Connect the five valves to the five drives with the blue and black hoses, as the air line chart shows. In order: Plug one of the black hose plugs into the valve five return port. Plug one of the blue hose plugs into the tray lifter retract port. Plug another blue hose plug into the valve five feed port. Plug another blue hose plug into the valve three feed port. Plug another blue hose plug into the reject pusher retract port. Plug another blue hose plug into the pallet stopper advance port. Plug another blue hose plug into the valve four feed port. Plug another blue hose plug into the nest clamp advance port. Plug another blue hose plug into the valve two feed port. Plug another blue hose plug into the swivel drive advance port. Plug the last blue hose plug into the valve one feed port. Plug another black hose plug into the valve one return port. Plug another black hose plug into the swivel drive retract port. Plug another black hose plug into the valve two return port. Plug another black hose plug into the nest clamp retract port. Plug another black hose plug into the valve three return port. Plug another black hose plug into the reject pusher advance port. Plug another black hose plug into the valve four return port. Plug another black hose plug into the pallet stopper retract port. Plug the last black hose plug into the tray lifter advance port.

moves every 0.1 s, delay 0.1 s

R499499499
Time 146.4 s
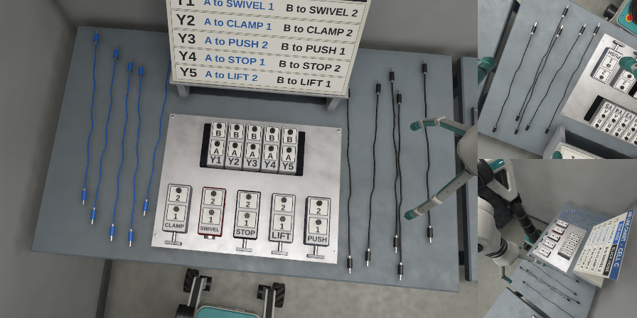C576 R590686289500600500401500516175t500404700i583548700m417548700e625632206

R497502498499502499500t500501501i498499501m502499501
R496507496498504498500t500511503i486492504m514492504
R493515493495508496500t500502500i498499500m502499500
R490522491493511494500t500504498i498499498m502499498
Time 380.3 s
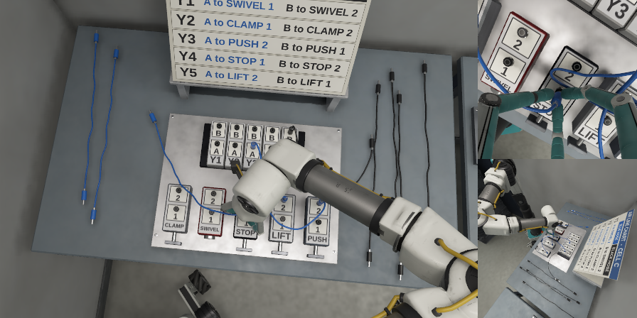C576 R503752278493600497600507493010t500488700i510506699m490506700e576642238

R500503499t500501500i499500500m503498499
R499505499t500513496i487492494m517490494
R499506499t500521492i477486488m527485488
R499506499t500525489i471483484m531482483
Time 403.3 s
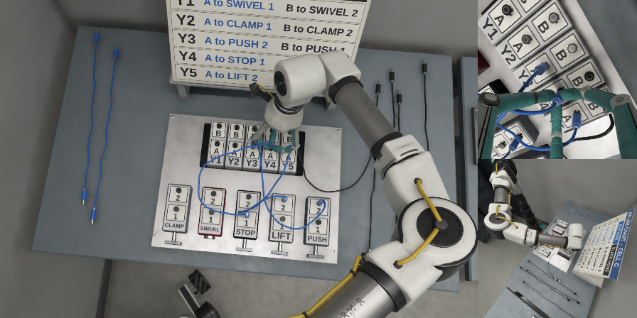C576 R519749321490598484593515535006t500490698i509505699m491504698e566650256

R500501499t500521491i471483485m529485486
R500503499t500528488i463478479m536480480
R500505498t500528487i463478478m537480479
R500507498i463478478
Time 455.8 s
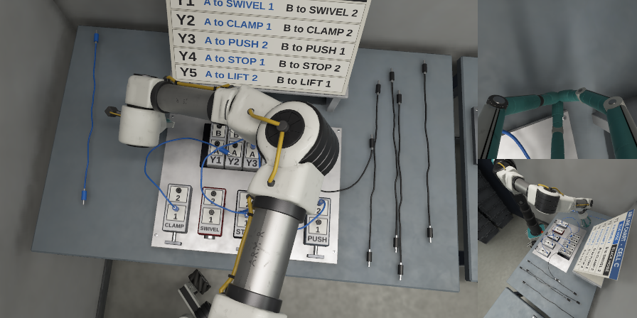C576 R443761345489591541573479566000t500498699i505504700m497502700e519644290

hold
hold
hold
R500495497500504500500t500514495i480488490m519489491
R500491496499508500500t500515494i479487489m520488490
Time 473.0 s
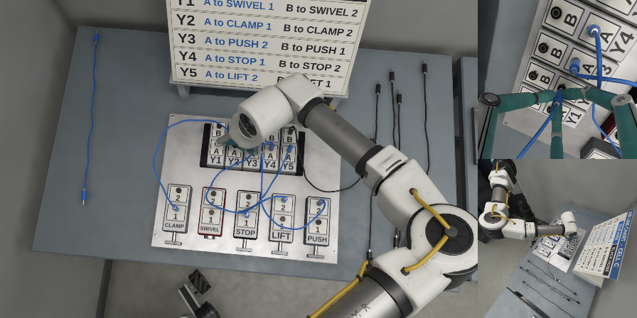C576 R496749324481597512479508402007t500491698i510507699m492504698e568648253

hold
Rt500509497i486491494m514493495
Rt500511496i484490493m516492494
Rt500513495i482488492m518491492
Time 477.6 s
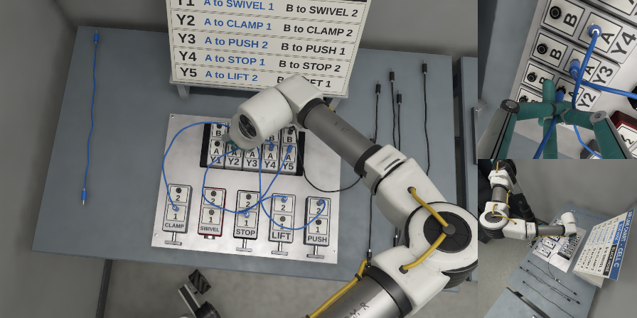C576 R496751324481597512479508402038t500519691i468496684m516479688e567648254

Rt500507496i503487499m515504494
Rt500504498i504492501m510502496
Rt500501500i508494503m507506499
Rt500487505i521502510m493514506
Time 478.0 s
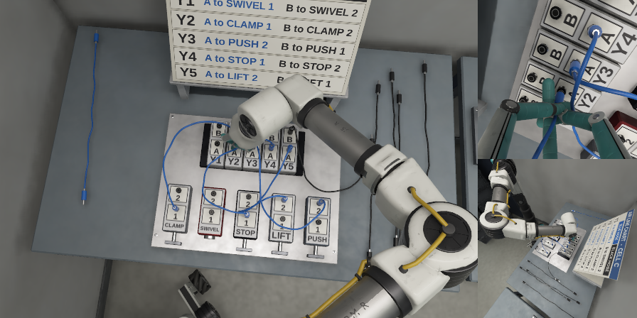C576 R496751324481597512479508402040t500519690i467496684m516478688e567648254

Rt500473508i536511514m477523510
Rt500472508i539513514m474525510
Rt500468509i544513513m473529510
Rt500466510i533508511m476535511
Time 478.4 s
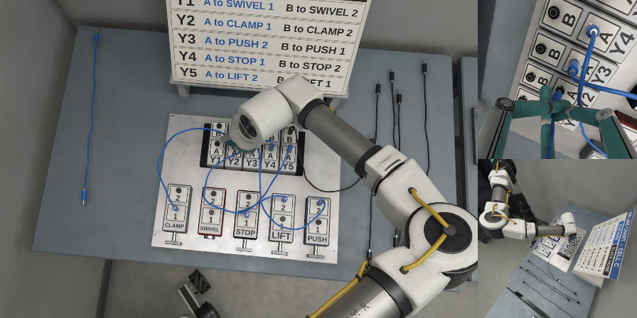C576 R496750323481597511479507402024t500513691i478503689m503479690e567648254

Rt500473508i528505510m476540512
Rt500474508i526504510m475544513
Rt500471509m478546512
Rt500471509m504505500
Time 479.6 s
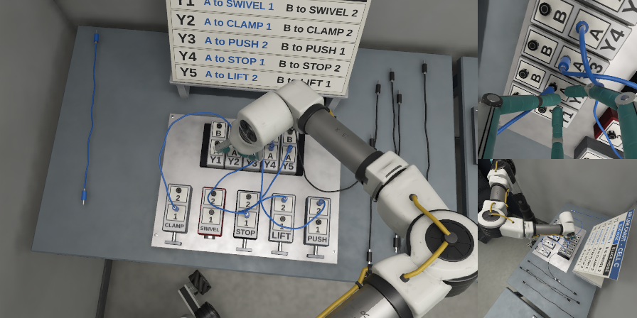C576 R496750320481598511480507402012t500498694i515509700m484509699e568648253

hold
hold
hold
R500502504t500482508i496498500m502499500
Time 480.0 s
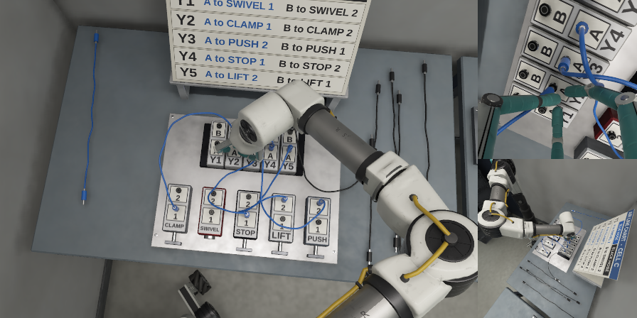C576 R496750320481598511480507402012t500499694i515509700m484509699e568648253

R501501497t500490506i495497500m507496500
R501500495t500492505i495497499m504498500
R501497496t500491503m504498500
R500491498t500492503i499499500m502499500
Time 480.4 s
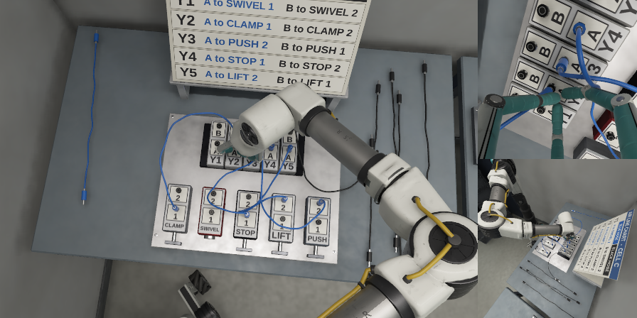C576 R497750319481597512479508402006t500497697i510506700m489507699e569647251

R499485500t500488503i502501501m499500501
R498481505t500482502i506503500m495503500
R497482510t500481502i506503500m495503500
R497488513t500483502
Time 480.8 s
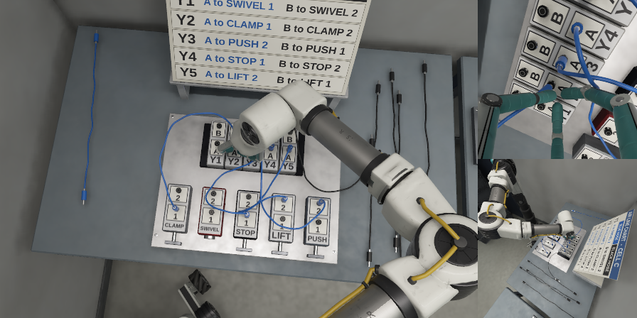C576 R497747319481597511479507402012t500490698i512507700m488507700e570647250

R496493513t500485503
Rt500493502
Rt500506500
Rt500509499
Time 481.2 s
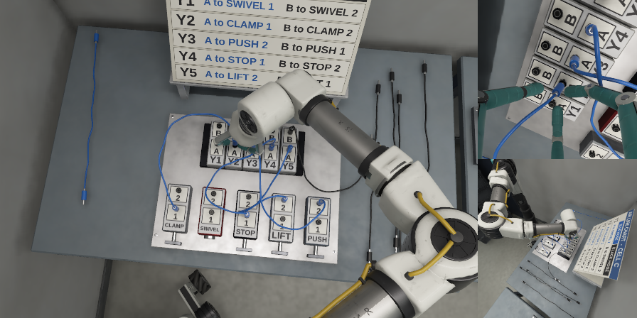C576 R496744323481597511479507402029t500472701i515509699m485509700e568647252

Rt500507499
hold
hold
hold
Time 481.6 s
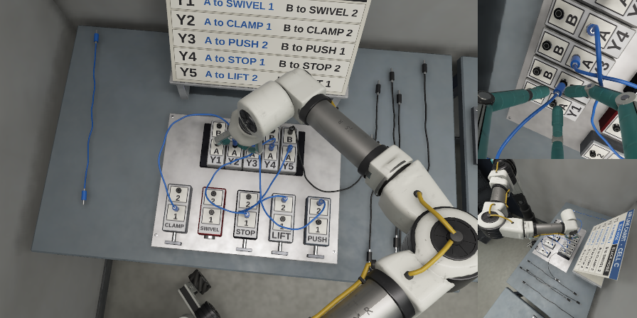C576 R496744323481597512479508402023t500481700i515509699m485509700e568647252

hold
R499505499498500496500
R498511500495500492500
R497514500494500490500
R497512500494500490500t500501500
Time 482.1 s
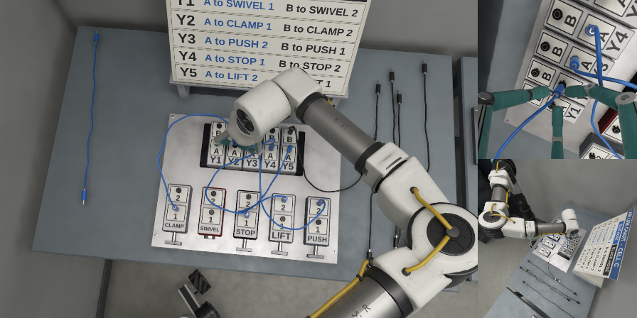C576 R496746323484598509480506402023t500481700i515509699m485509700e567647255

R498508499
R499504498
hold
hold
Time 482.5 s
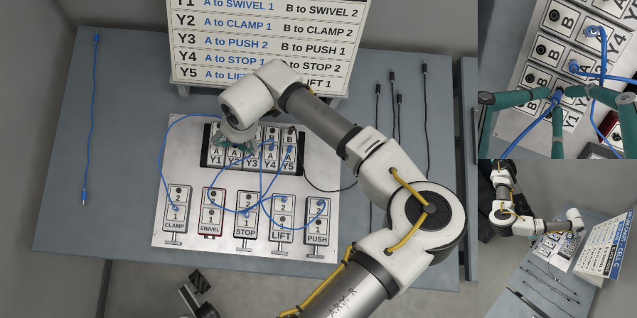C576 R496750323493600504480503402022t500482700i515509699m485509700e562647261

R500499498
Rt500506500i496498500m504497500
hold
Ri496498500m504498500
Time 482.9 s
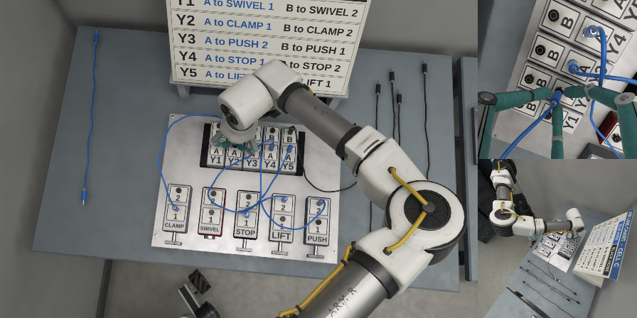C576 R496750323493600504480503402016t500486700i513508699m487507700e562647261

Rt500505498i494496498m507496498
Rt500512496i487492495m514492495
Rt500515494i483490492m518489492
Rt500514495
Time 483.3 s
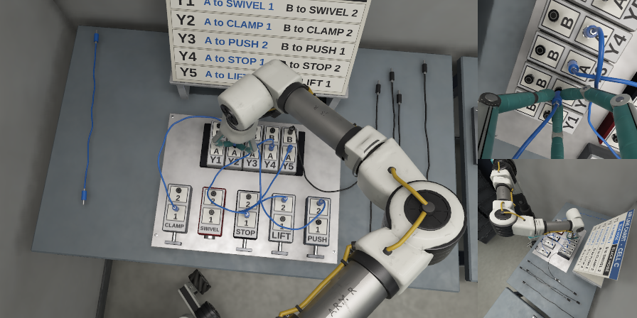C576 R496750323493600504480503402008t500490699i509506699m491505699e562647261

Rt500514495i483490493m518490492
Rt500514495
hold
hold
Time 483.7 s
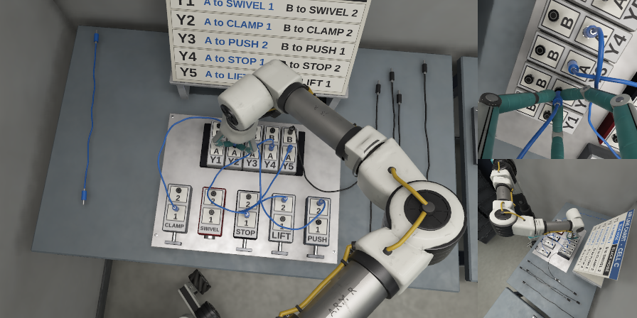C576 R496750323493600504480503402007t500491698i509506699m491505699e562647261

R500500498i482489492m518489492
R500502498t500514495
R500504497m519489491
R500505497t500516494i480488491m520488491
R500506498t500518493i478486489m523487489
R500507498t500519492i476486488m524486488
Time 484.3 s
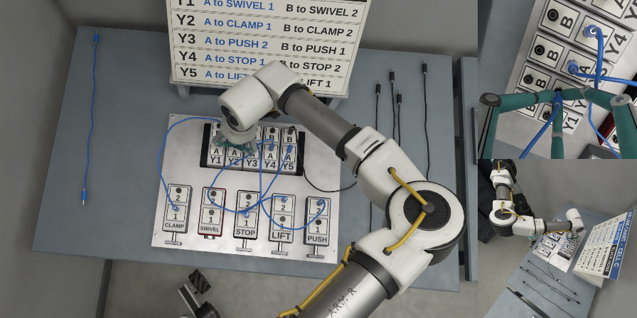C576 R496751323493600504480503402006t500491698i509506698m492505699e562647261

hold
hold
hold
R501505498
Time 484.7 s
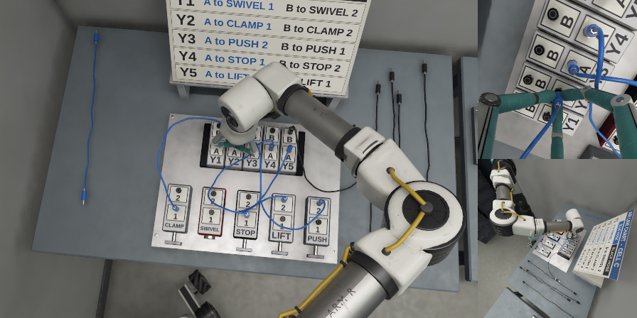C576 R496752323493600505480503402006t500492698i508506698m492505698e561647262

Rt500522491i472483486m529484485
R500506498t500523490i471482485m530483484
R500507498i470482485
R500508498t500523490
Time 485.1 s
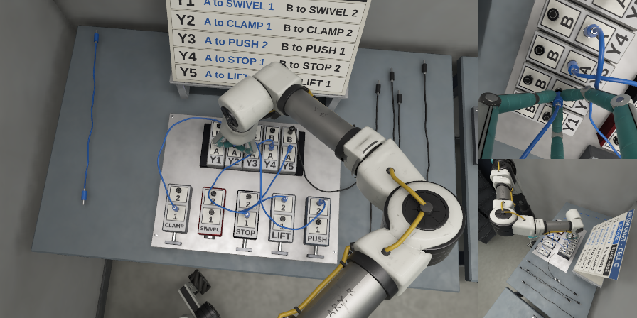C576 R496752323493600505480503402005t500492698i508506698m492504698e561647262

R500507498
hold
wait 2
R500502498
R500499498
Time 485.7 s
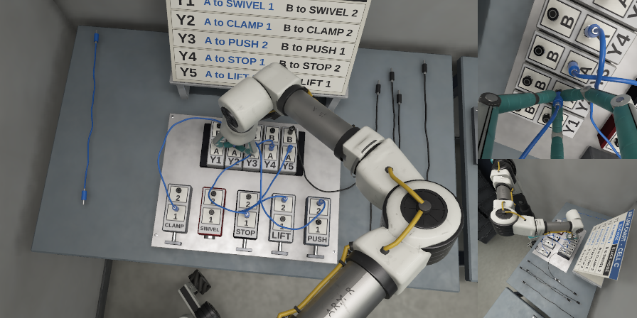C576 R496753323493600505480503402005t500492698i508506698m492504698e561647262

R500497498
R500495498
hold
hold
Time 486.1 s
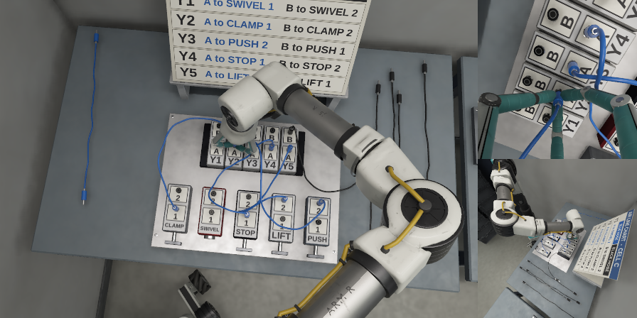C576 R496752323493600504480503402006t500492698i508506698m492504698e561647262

hold
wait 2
R500497498t500516494i478486490m522487490
Rt500501499i495495497m505497497
R500496498t500491502i506502501m494504501
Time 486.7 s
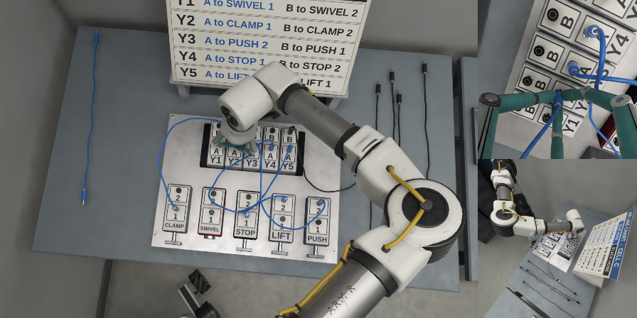C576 R496752323493600504480503402006t500492698i509506699m491505699e561647262

R500491498t500490502i508503501m492505501
R500485498t500491501i508504501m493505501
R500480499t500497500i504502500m497502500
R500474499
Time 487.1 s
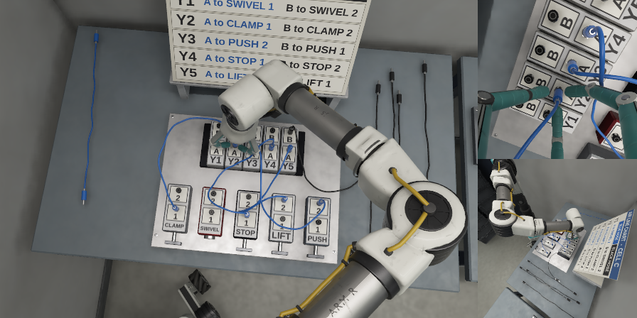C576 R496749323493600504480503402025t500480699i517510699m483510700e562647261

R500463499
R500452499
R499445498
R497445497499500499500
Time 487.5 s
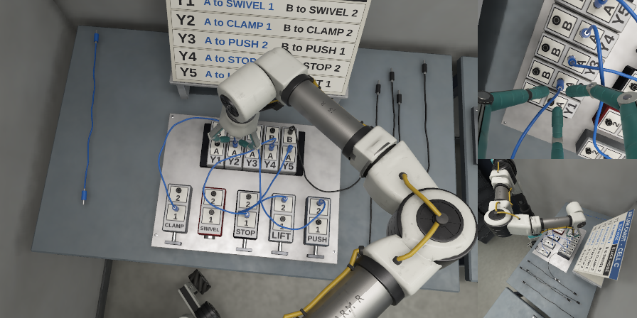C576 R496737324493600505480503402025t500481699i517510699m484509699e564646259

R489452495497502498500
R481462495496505496500
R482476495i499500500
R489488497498503498500
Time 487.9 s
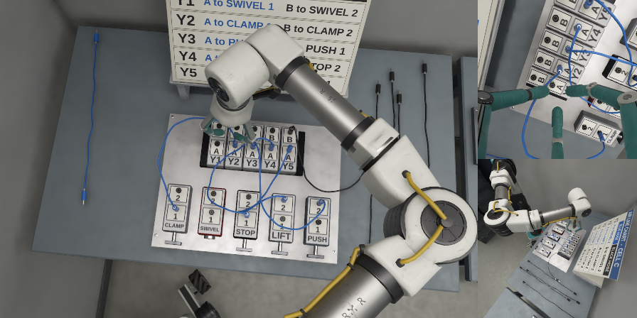C576 R493721322495600502477501403025t500481699i517510699m484509699e563645260

hold
hold
hold
hold
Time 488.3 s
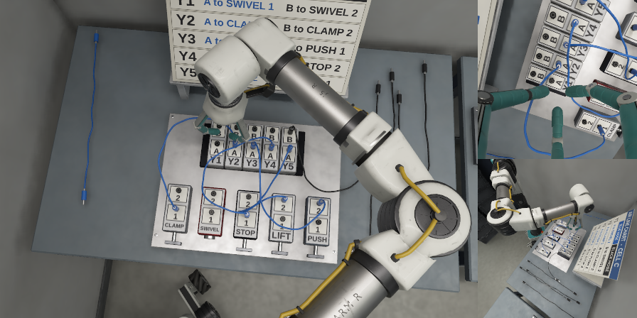C576 R491720322496600501475500403025t500481699i516510699m484509699e561645262

hold
hold
hold
hold
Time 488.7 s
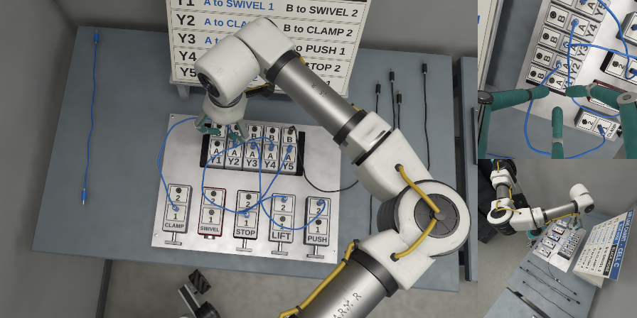C576 R491720322496600501475500403025t500481699i516510699m484509699e561645262

hold
hold
hold
hold
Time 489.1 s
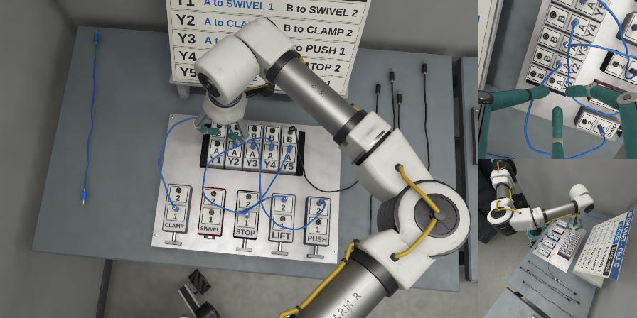C576 R491720322496600501475500403025t500481699i516510699m484509699e561645262

hold
R481497495496505497500
R462495492492510494500
R447495490489513491500e453493545
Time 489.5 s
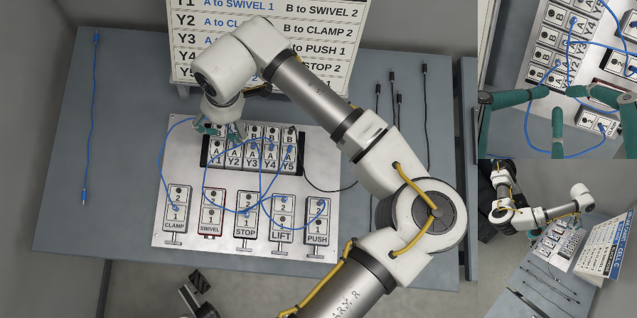C576 R489720321498600499472498404025t500481699i516510699m484509699e560645263

R443495490489514490500
R444495488489514490500e444491541
R445495488489514491500
R444496489488515491500e441496533
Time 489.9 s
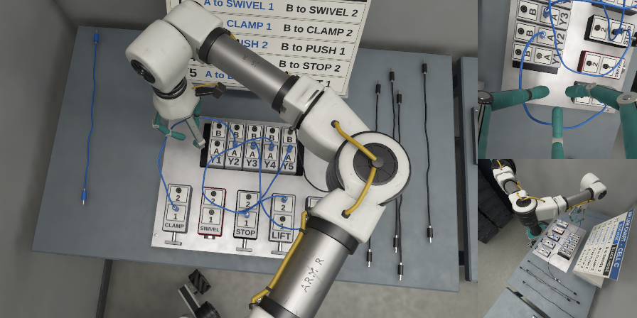C576 R470718317508599485456490411025t500481699i516510699m484509699e542643278

R444499490488515492500
R445506491489514494500
R448513491489514495500e447508519
R452521490489514497500
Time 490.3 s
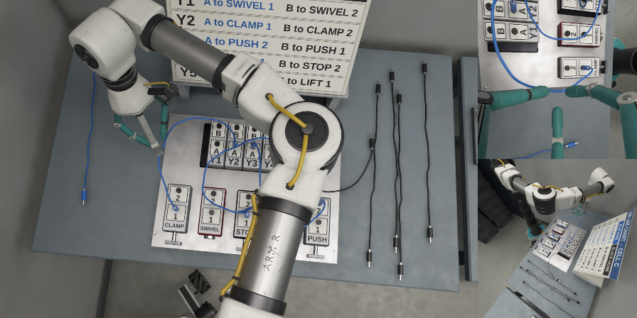C576 R452719313512594469441482421025t500481699i516510699m484509699e522642289

R454524491489514498500
R454526490488514498500
R453528489488514498500
R453529489488514498500
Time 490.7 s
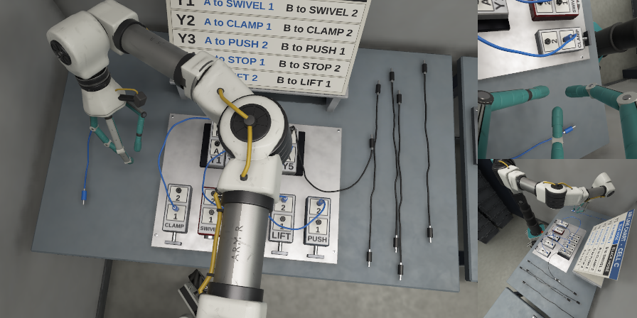C576 R435727309510588454428475436025t500481699i516510699m484509699e505647294

R453528490489514498500
R453528490489514498500
R453527489489514499500
R455529489490513499500
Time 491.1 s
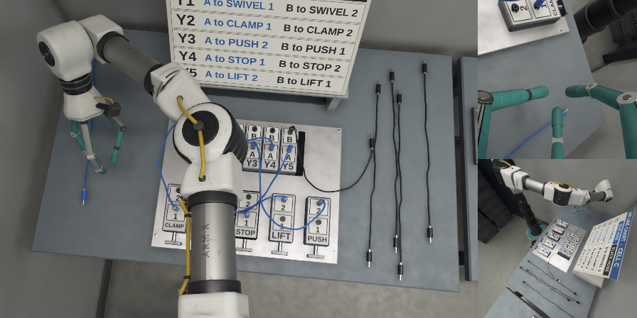C576 R419737305504581441418469452025t500481699i516510699m484509699e488656294

R458531489491512499500
R465537487493509499500
R471542485496506499500
R479542483
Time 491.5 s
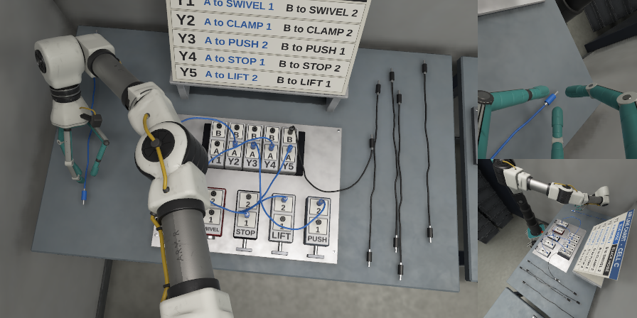C576 R405748301497574432412466467025t500481699i516510699m484509699e471668290

R484538483500502500500
R489530486
R492521489
R495512493
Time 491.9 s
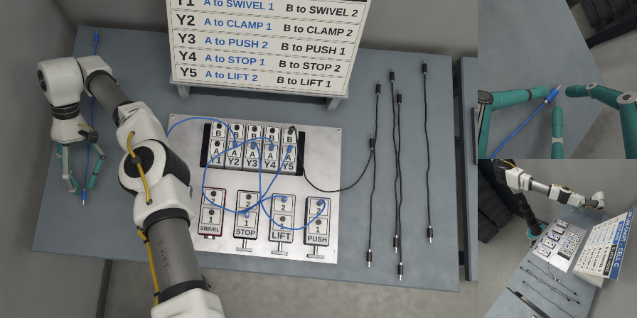C576 R399761297496573432411466469025t500481699i516510699m484509699e462676285

hold
hold
hold
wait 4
R501498497
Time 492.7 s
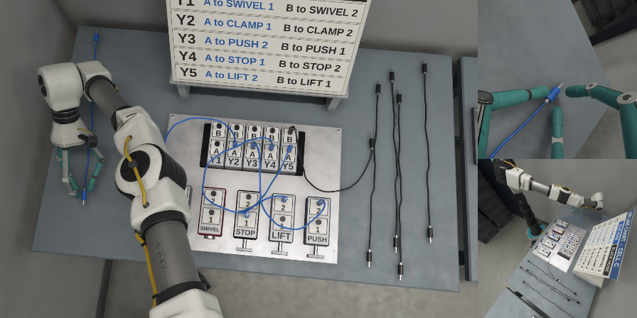C576 R398763296495573432411466469025t500481699i516510699m484509699e460678284

hold
hold
hold
R500502494
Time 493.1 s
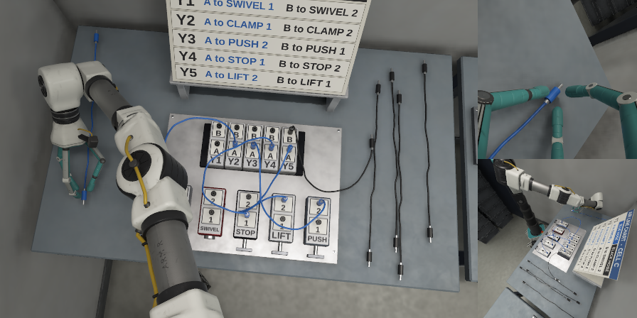C576 R398763296495573432411466469025t500481699i516510699m484509699e461678284

R499505490500501500500i501500500
R499508489t500504499i495497499m505497499
R499508491500502500500t500502500i499499500m501499500
R500507494t500503499i497498499m503498499
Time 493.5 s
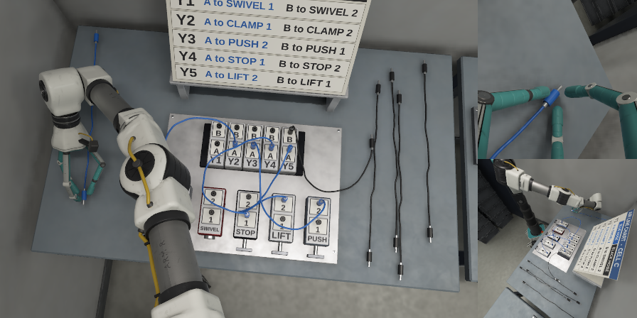C576 R398765293495573432411466470020t500483699i514508699m486508699e462679284

R500505496t500504499i496497499m505497499
R501503498t500499500i501500500m500500501
R500502499t500502500i497498499m504498499
Re495503499
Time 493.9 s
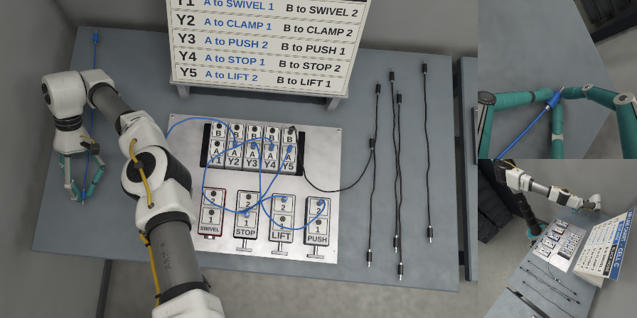C576 R397767293494573432411466471015t500486698i512507698m488507699e462680284

R501502499t500503500i495498499m505497498
Ri497498500
Rm504495499
Rt500501500i498499500m505494498
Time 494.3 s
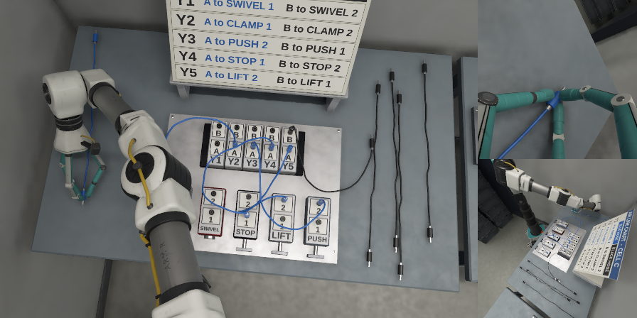C576 R398767293494573432411466471009t500489698i508505697m490508698e462680284

hold
Rt500502500
R500501498
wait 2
R500499498
R500497498
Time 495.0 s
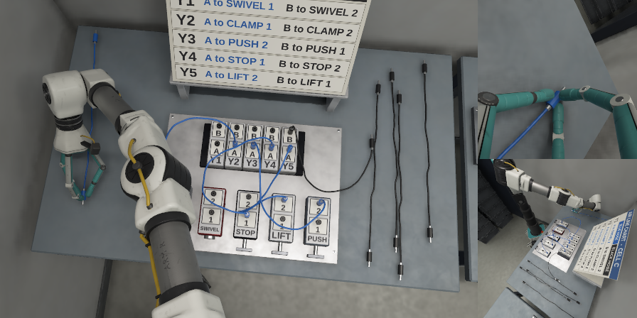C576 R398767293494573432411466471009t500489698i508505698m490507699e462680284

R500493498
R501489498
R506485495501497500500t500501499i501501500m501496499
R513484490502493500500
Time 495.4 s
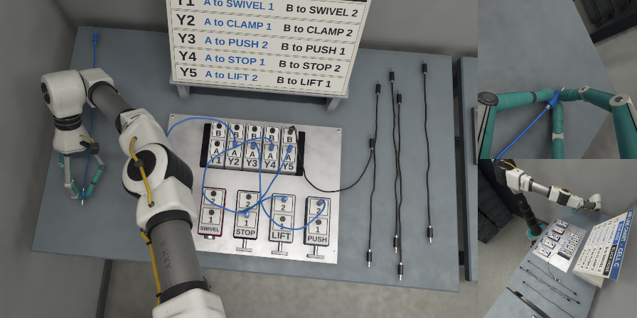C576 R398766293494573432411466471009t500488699i507504698m490507699e464679285

R522480485502489500500t500502499m502497499
R529476482503485500500
R532475481503483500500
R530476481503482500500
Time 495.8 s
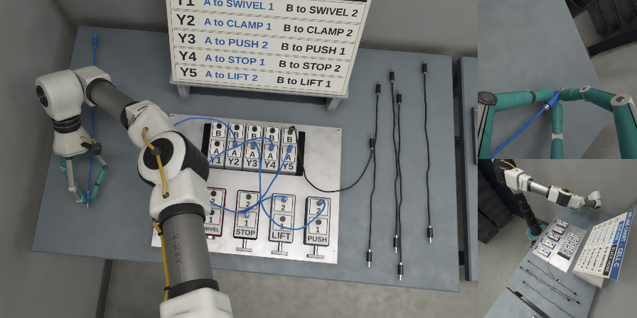C576 R404760290501575434414467461010t500487698i508505698m489506699e472673289

R526481483502481501500
R521486485502480501500
R519490486501480501500
R517492486501480500500
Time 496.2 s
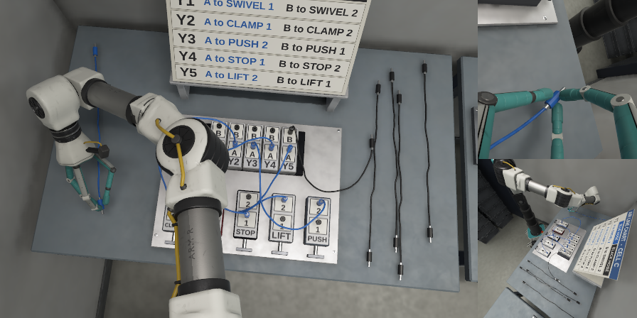C576 R415754284515577438426467442010t500487698i508505698m489506699e480667292

R517492486501480500500
R517492486502480500500
R517492487502480501500
R517493487501480501500
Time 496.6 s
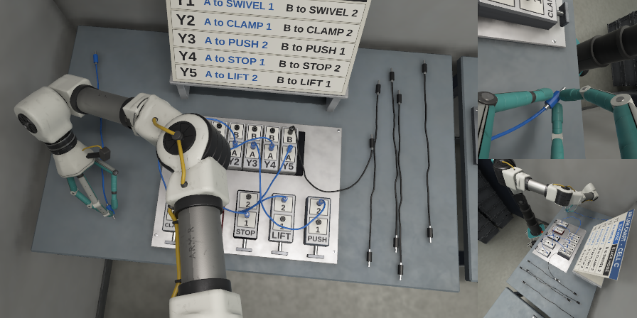C576 R421751281528578445442468425010t500487698i508505698m489506699e481664293

R518493487501480501500
R518493486501480500500
R518493485502480500500
R517492486502480500500
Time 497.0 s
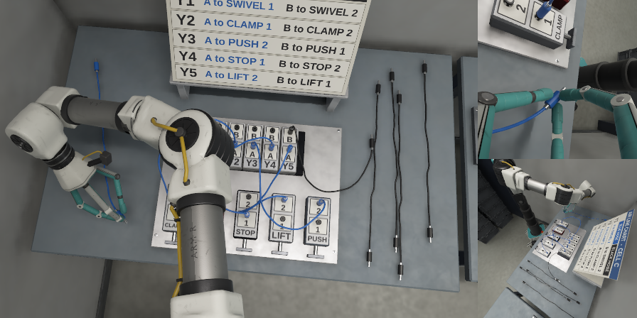C576 R428750277539580454461469413010t500487698i508505698m489506699e482661293

R516493487501480500500
R514495488500480500500
R512497489500480499500e494493501
R510498490500480498500
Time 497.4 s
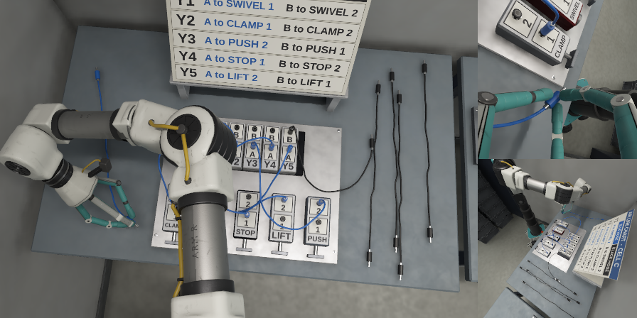C576 R435748274548580466483470406010t500487698i508505698m489506699e483658294

R508500490500480497500
R507501490499481496500t500503500i499499500m503499500
R507501491499481496500
R507500492500481496500
